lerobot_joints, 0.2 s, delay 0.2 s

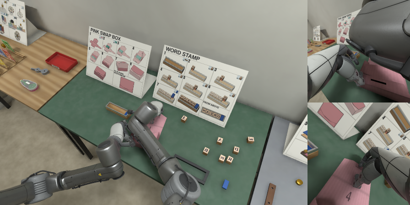R joints 52 12 -57 66 17 -66 62, 768 -5 7, 2 0 -100, 100 2 2, 15, tips 16 29 122, 17 73 123, 7 47 80, -11 43 71. L joints 23 13 -50 105 -24 -91 99, 613 58 55, 40 -20 -89, -76 -62 -20, 14, tips 16 -29 122, 18 -72 123, 7 -47 80, -11 -43 71. Torso joints 701. Base. Camera 220 -265 918, 55 26 -79, 36 -93 -6
{"right_j1.pos": 52.5, "right_j2.pos": 12.5, "right_j3.pos": -56.5, "right_j4.pos": 66.0, "right_j5.pos": 17.3, "right_j6.pos": -66.2, "right_j7.pos": 61.6, "right_grip.pos": 14, "right_thumb_x.pos": 16.1, "right_thumb_y.pos": 29.0, "right_thumb_z.pos": 122.5, "right_index_x.pos": 17.5, "right_index_y.pos": 73.1, "right_index_z.pos": 123.4, "right_middle_x.pos": 6.9, "right_middle_y.pos": 46.7, "right_middle_z.pos": 80.3, "right_ring_x.pos": -10.7, "right_ring_y.pos": 43.3, "right_ring_z.pos": 71.3, "left_j1.pos": 23.4, "left_j2.pos": 13.5, "left_j3.pos": -50.2, "left_j4.pos": 105.4, "left_j5.pos": -24.0, "left_j6.pos": -90.6, "left_j7.pos": 98.8, "left_grip.pos": 14, "left_thumb_x.pos": 16.1, "left_thumb_y.pos": -28.9, "left_thumb_z.pos": 122.3, "left_index_x.pos": 17.6, "left_index_y.pos": -72.0, "left_index_z.pos": 123.3, "left_middle_x.pos": 6.6, "left_middle_y.pos": -46.8, "left_middle_z.pos": 80.0, "left_ring_x.pos": -10.6, "left_ring_y.pos": -43.2, "left_ring_z.pos": 71.4, "t1.pos": 701.0, "forward.pos": 0.0, "left.pos": 0.0, "turn_left.pos": 0.0}

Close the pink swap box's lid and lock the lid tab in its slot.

{"right_j1.pos": 59.9, "right_j2.pos": 8.8, "right_j3.pos": -54.2, "right_j4.pos": 53.0, "right_j5.pos": 30.5, "right_j6.pos": -67.3, "right_j7.pos": 52.4, "right_grip.pos": 13, "right_thumb_x.pos": 16.4, "right_thumb_y.pos": 28.2, "right_thumb_z.pos": 122.8, "right_index_x.pos": 17.5, "right_index_y.pos": 69.0, "right_index_z.pos": 123.4, "right_middle_x.pos": 6.9, "right_middle_y.pos": 47.1, "right_middle_z.pos": 79.8, "right_ring_x.pos": -10.7, "right_ring_y.pos": 43.3, "right_ring_z.pos": 71.4, "left_j1.pos": 23.1, "left_j2.pos": 13.6, "left_j3.pos": -50.8, "left_j4.pos": 104.2, "left_j5.pos": -24.9, "left_j6.pos": -89.6, "left_j7.pos": 99.6, "left_grip.pos": 22, "left_thumb_x.pos": 14.1, "left_thumb_y.pos": -20.1, "left_thumb_z.pos": 125.3, "left_index_x.pos": 17.4, "left_index_y.pos": -71.7, "left_index_z.pos": 123.3, "left_middle_x.pos": 6.6, "left_middle_y.pos": -47.2, "left_middle_z.pos": 80.0, "left_ring_x.pos": -10.6, "left_ring_y.pos": -43.6, "left_ring_z.pos": 71.5, "t1.pos": 700.1, "forward.pos": 0.0, "left.pos": 0.0, "turn_left.pos": 0.0}
